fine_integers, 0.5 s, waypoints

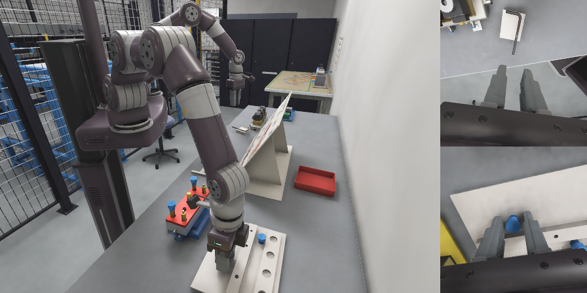R 310 -557 877, 0 0 -100, 50 86 0, 31. L 486 232 1012, 0 0 -100, -78 -63 0, 24. Base. Camera 247 -892 1353, 13 88 -47, 99 -14 0
30953,-55733,87673,-8215,-30318,45,3079,48574,23211,101161,-28312,13535,-10,2351,0,0,0

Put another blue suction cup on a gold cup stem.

30905,-55768,88843,-8214,-30300,27,0,48590,23193,101156,-28309,13530,-8,2351,-2,9,4
